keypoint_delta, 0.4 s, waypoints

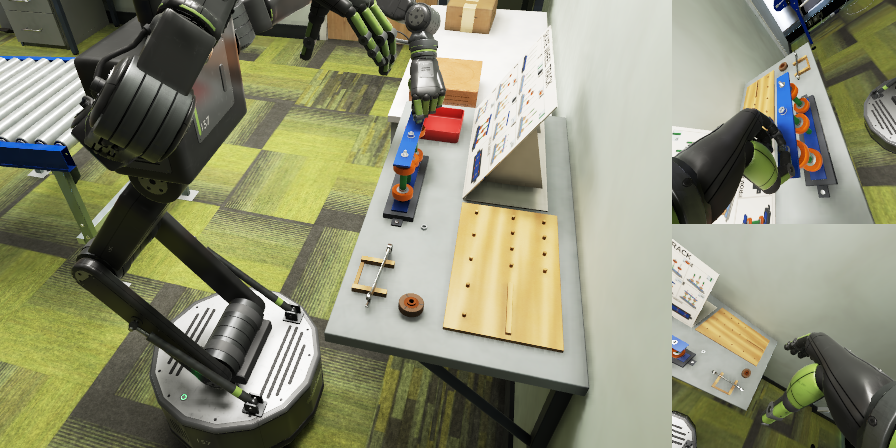R 4 318 708, 0 100 0, 96 0 -27, 96, tips 15 -12 123, 21 106 124, 4 106 125, -13 107 122, -28 104 102. L 171 655 1095, 0 100 0, -3 0 100, 2, tips 18 -34 106, 18 -57 108, 7 -44 63, -10 -42 56, -22 -41 51. Base. Camera 1599, -2 67 75, 100 3 0

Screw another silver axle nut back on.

R500500500 L498502498514500488486500510t500493497i501506497m500499500r500500500l501501501 B500500500
